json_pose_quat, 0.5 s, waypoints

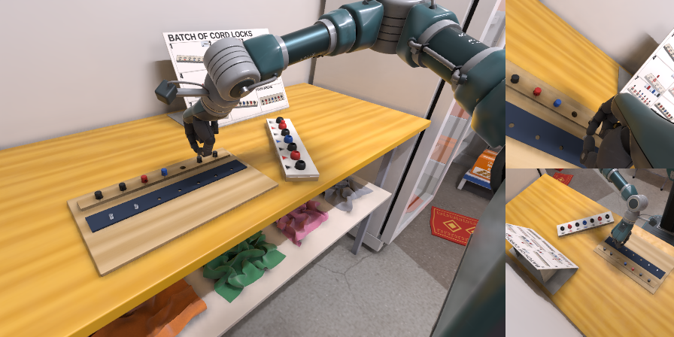R 572 -48 73, 0 0 -100, 99 -17 0, 0, tips 17 37 106, 19 53 108, 6 44 70, -9 40 63, -21 39 57. Base. Camera 138 249 367, 57 -62 -53, -71 -70 4
{"arm": {"position": [0.572, -0.048, 0.073], "rotation": [0.002, -0.766, -0.643, -0.002], "gripper": 0.000, "thumb": [0.017, 0.037, 0.106], "index": [0.019, 0.053, 0.108], "middle": [0.006, 0.044, 0.070], "ring": [-0.009, 0.040, 0.063], "little": [-0.021, 0.039, 0.057]}, "base": [0.000, 0.000, 0.000]}

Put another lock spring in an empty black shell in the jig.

{"arm": {"position": [0.573, -0.138, 0.072], "rotation": [0.001, -0.873, -0.488, 0.002], "thumb": [0.017, 0.038, 0.105], "index": [0.019, 0.050, 0.107], "ring": [-0.010, 0.040, 0.063]}, "base": [0.001, 0.000, 0.000]}
